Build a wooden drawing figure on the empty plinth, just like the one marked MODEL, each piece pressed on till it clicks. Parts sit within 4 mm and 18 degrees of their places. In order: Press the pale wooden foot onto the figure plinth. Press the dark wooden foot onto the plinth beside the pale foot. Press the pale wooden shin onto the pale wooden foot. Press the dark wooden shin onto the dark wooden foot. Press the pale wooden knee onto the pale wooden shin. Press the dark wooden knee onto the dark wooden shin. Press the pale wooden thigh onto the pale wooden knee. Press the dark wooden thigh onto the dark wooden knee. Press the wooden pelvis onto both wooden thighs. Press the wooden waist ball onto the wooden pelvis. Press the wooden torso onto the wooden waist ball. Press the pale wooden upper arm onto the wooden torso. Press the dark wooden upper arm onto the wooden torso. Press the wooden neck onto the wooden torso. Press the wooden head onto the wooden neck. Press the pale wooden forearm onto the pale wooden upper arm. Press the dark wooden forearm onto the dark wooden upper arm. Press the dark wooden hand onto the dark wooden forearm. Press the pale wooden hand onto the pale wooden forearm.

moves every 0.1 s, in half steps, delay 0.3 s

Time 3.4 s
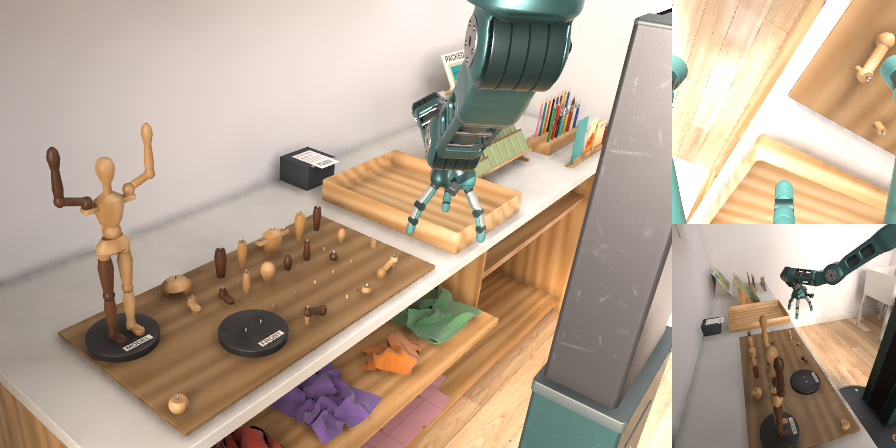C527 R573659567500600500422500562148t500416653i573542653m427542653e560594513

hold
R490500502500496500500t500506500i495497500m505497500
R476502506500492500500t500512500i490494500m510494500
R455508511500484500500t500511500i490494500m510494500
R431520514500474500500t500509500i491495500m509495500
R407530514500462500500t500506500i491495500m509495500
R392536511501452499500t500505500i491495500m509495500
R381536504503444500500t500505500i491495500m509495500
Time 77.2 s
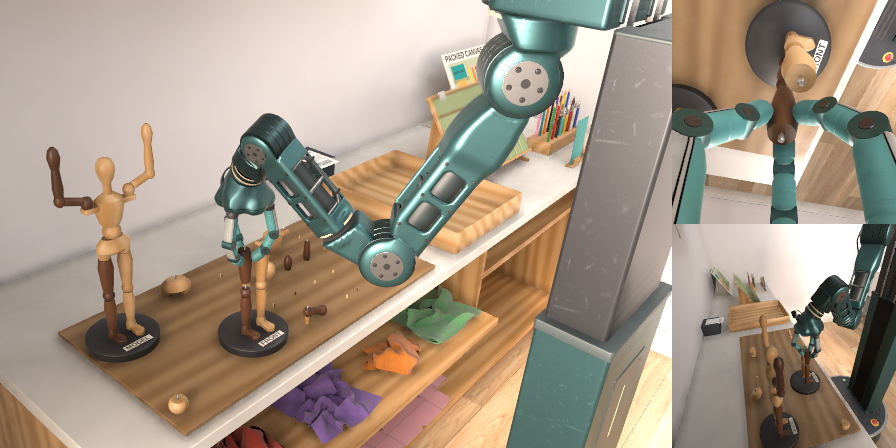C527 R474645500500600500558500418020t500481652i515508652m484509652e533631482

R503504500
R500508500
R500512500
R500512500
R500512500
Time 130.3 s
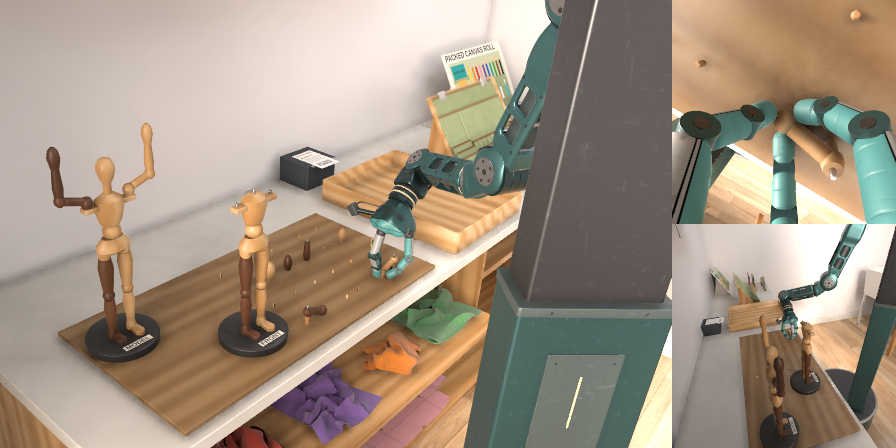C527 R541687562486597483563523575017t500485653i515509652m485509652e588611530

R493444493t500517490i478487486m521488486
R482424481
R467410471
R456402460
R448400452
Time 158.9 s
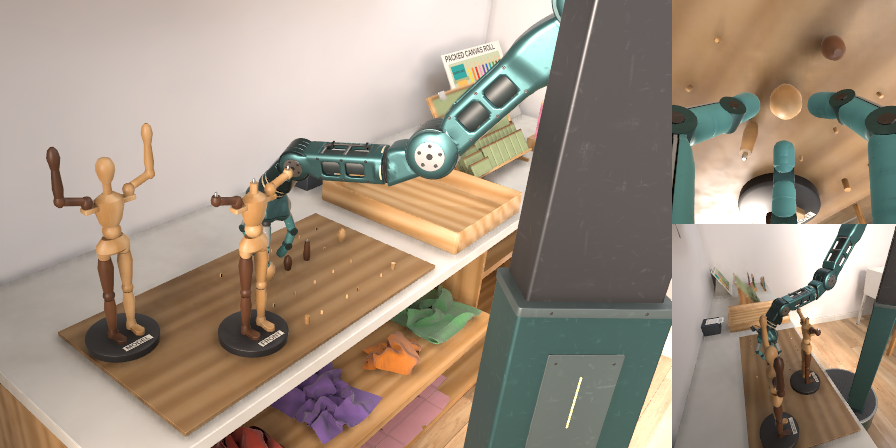C527 R479676552500600500587500450043t500470652i526515653m475515652e554600522

R500522500t500504500i495497500m504498500
R502510500t500504500
Rt500504500i495497500m504498500
Rt500504500i495497500m504498500
R500500500t500504500i495497500m504498500
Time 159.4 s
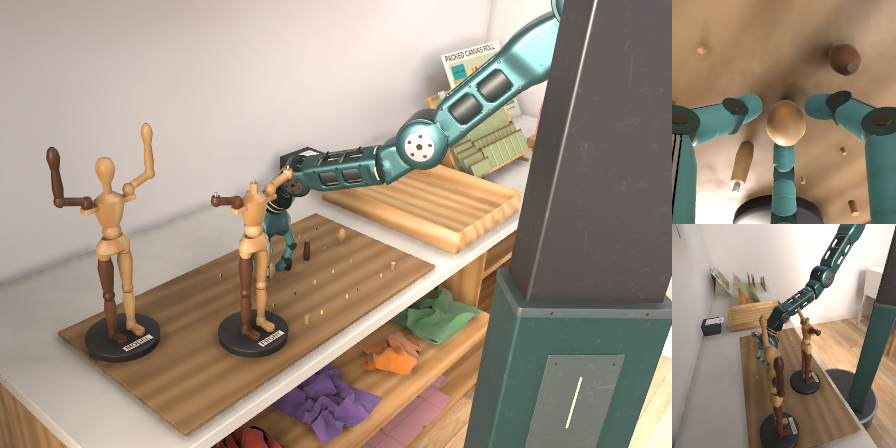C527 R479684553500600500587500450035t500474652i522513653m477513652e550597523

Rt500504500i498499500m504497500
Rt500504500i500500499m500500499
R500498500t500504500m500500499
R500480500t500503499i492496497m506496498
R500456500t500508496i484491493m516491494
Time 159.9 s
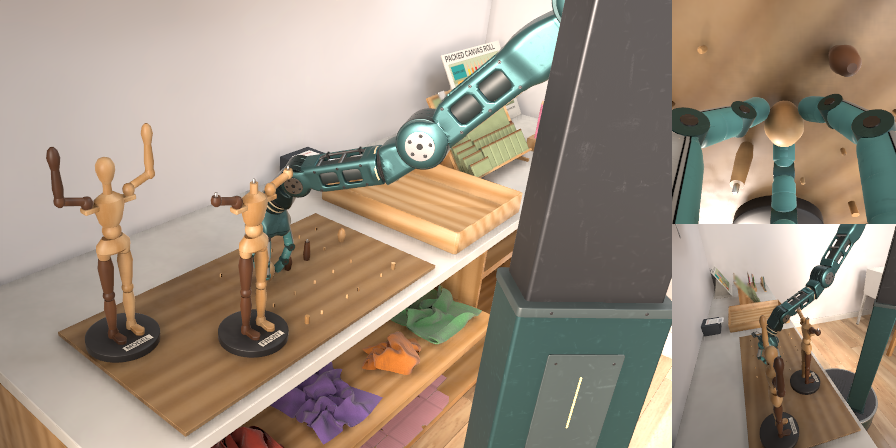C527 R479684553500600500587500450028t500479652i519511653m480511653e550597523

R498426496500498500500t500514493i477487488m523487488
R495404492t500515492i476487486m524487486
R491386485500498500500
R486380477500496500500i477487487
R479378466
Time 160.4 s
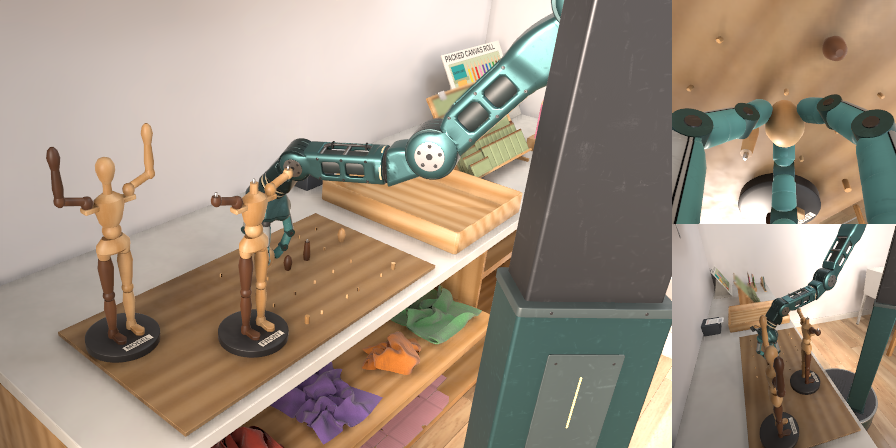C527 R478673552500600500587501451024t500481652i517510652m481511653e554600522

R474380456500496498500i477487487m523487487
R473384444
R474390434498496498500
R479396424498496498500
R487400417500496498500
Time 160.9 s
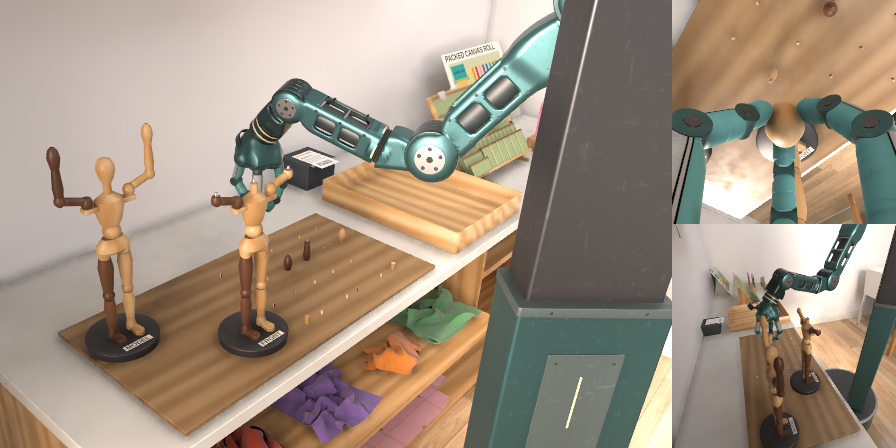C527 R474641544499600501589501453024t500481651i517510652m481511653e553600518

R498404412
R508408409500496498500
R518414410
R523424418i477488487m523488487
R522446432498498498500i477488487m523488487
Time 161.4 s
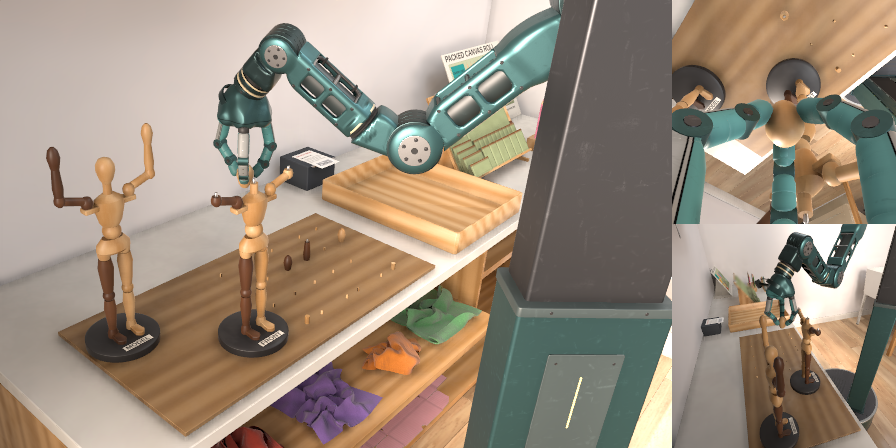C527 R471615523499600501590501456024t500481651i517510652m481511653e543594511

R519468446i477488487m523488487
R513494467i477488487m524488487
R507510483500500500500i477488487m524488487
R504512496i477488487m524488486
Ri477489487m524488486
